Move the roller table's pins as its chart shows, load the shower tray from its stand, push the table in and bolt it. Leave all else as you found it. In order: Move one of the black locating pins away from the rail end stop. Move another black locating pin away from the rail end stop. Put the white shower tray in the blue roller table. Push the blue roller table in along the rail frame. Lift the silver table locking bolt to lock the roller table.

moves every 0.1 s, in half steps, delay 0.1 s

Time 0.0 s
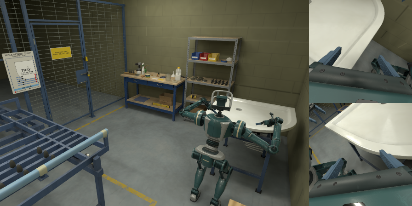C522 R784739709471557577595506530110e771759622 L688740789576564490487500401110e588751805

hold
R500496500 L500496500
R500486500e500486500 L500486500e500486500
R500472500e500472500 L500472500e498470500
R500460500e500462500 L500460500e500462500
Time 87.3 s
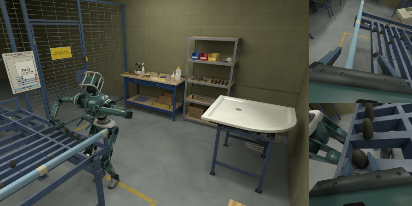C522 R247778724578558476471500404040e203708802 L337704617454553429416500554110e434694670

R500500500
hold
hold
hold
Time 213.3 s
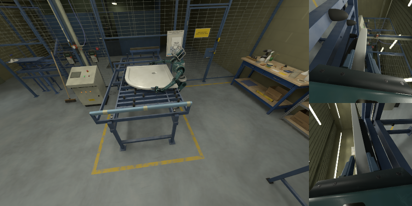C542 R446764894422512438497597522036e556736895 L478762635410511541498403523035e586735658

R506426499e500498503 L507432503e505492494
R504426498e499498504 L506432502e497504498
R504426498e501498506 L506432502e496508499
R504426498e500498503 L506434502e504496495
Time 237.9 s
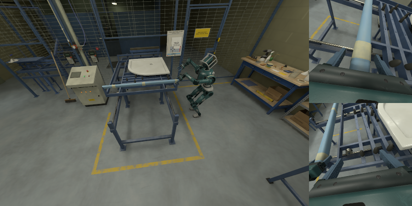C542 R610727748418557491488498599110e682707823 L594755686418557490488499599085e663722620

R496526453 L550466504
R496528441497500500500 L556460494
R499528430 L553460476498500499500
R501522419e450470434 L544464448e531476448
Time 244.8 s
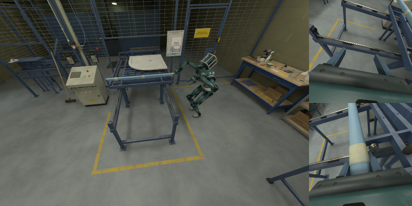C542 R584756754419557490487499599044e674715820 L633734627419558491488499599085e718722573

R490500612e559526545
R489500617496502499500e554530538
R489500617e555524534
R489500617
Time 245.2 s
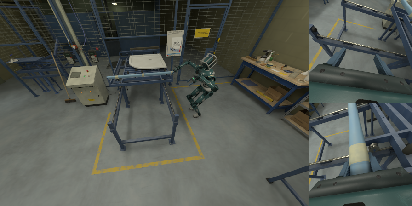C542 R582756776419558490487499599044e685719828 L633734627419558491488499599085e718722573

R489500617
R489500614
R488500611
R489500609
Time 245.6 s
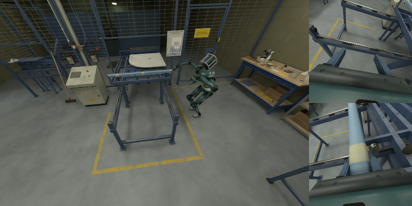C542 R579756798419558491487499599044e693724833 L633734628419558491488499599085e718723573

R489500607
R490498602
R491498598
R491498588496504502500
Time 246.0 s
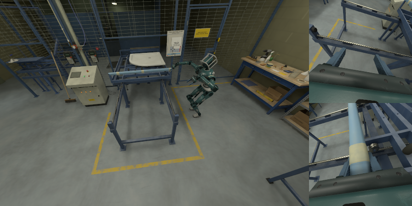C542 R577756819419558491487499599044e696726834 L633734628419558491488499599085e718723573

R493498579e498496499
R494498565
R496498553
R497498539
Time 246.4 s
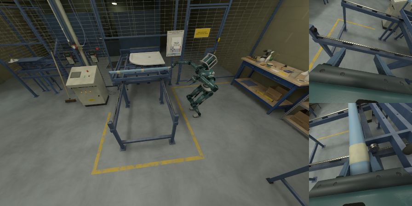C542 R575756834419557491488499599044e695726834 L633733628419558491488499599085e718723573

R499498527
R500500516
R501500508
hold
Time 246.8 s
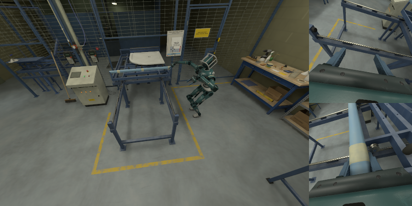C542 R574756840419557491488499599044e694726834 L633733628419558490488499599085e718723573

L500500500
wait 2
R502500501
R501500506
R500500510
R500498516
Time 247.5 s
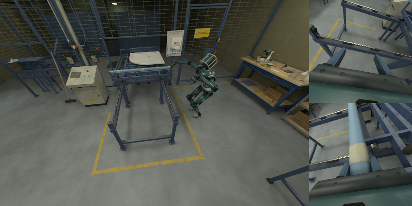C542 R574756840419557491488499599044e694726833 L633734628419558490488499599085e718723573

R499498520
R498498524
R499498527
R498498529494502501500
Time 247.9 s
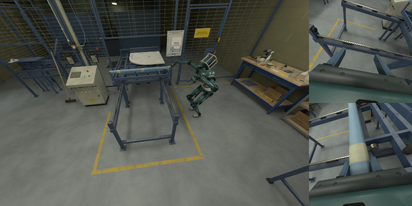C542 R574756841419558491488499599044e693726833 L633734627419558491488499599085e718723573

R498498532
R498498529
R499498527
R500498523
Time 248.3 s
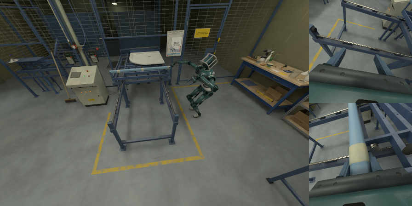C542 R574756845419558491488499599044e692726833 L633734628419558491488499599085e718723573

R499498520
R499498517
R500498516
R500498516
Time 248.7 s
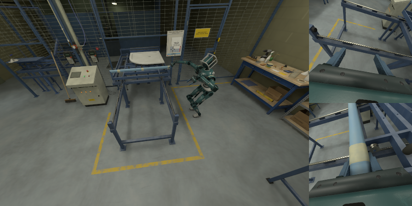C542 R573756847419558491488499599044e691726832 L633734628419558491488499599085e718723573

R501498518
R501498521
R500498523
R499498527
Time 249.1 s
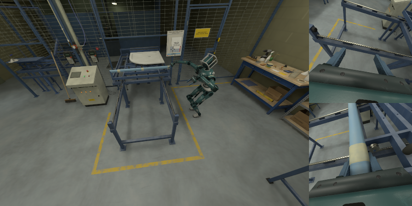C542 R573756848419558491488499599044e690726832 L633734627419558491488499599085e718723573

R498498532
R500502503497502500500
hold
hold
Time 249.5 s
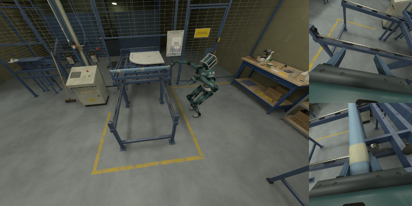C542 R573756848419558491488499599044e690726832 L632734628419558491488499599085e718723573

hold
hold
hold
R500502500500500500500
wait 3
R500502500500500500531
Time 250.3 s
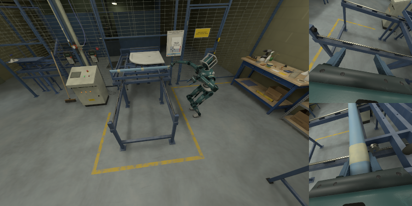C542 R573756848419558491488499599044e690726832 L633734628419558491488499599085e718723573

hold
R500500500
hold
hold
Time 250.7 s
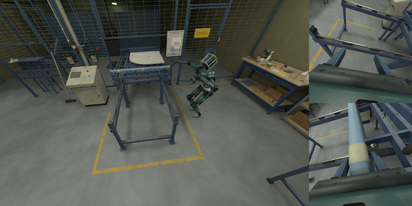C542 R573757849419558491488499599067e690726832 L633734628419558490488499599085e718723573

hold
R503498500
R509492502496502499500
R520484503494502501500
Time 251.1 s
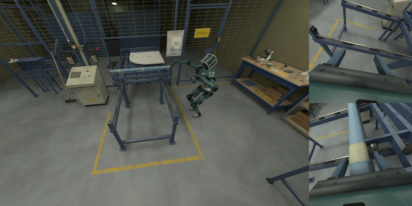C542 R573757849419558491488499599075e691726832 L633734628419558490488499599085e718723573

R533476503
R543470504
R550464504
R555464498498500499495
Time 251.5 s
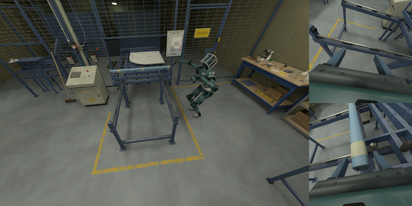C542 R580752850418557490489501599075e697727835 L633733628419558491488499599085e718723573

R560466486498502499500
R563472469500504497488
R566478450500506497500
R568482437500506497486
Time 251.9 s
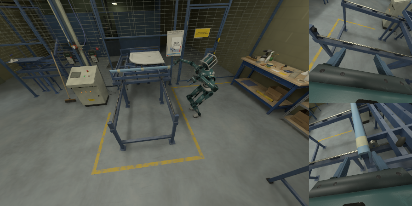C542 R593744847419558491491501600061e709733838 L633733628419558491488499599085e718723573

R571484431500506497500
R570486428498506496486e542538498
R570486428498506496500
R570486428500508497486
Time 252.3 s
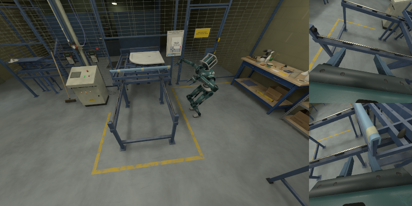C542 R608740833419559496496502600039e721741838 L633733628419558490488499599085e718722573

R570488428500508497500
R569486430498506496485
R566488433499506494500e510514497
R556490442498504496495
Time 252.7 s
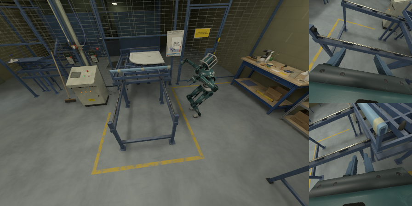C542 R624737817420560501503502600016e727746838 L633734628419558490488499599085e718722573

R538492459498502496500
R522498476500502497500
R509500489
hold
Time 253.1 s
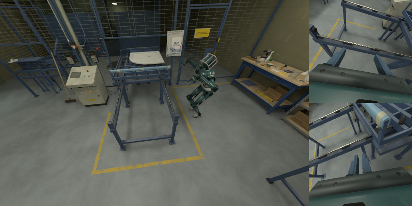C542 R633735809421561503506503600011e728747837 L633733628419558490488499599085e718723573

hold
hold
hold
B502502502
B504504504
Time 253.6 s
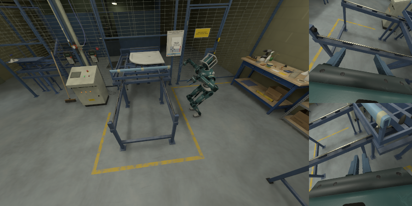C542 R633735808421561503506502600011e728747837 L633733628419558490488499599085e718723573

B506507507
B507510510
B509512513
B512514516
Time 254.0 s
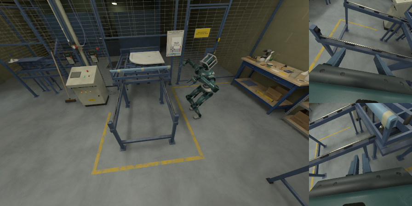C542 R629735801421561501503503600011e723747834 L632733621419558488485499599085e718723569

B514517519
B515520521
B517522523
B518524525
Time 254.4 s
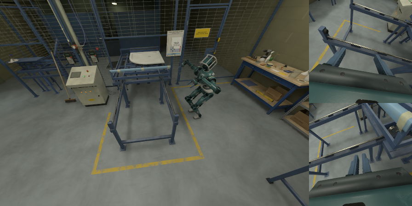C542 R618735786421561496497503600011e712747825 L633733606420558484479499598085e721723560

B520526527
B521528529
B523530531
B524531534
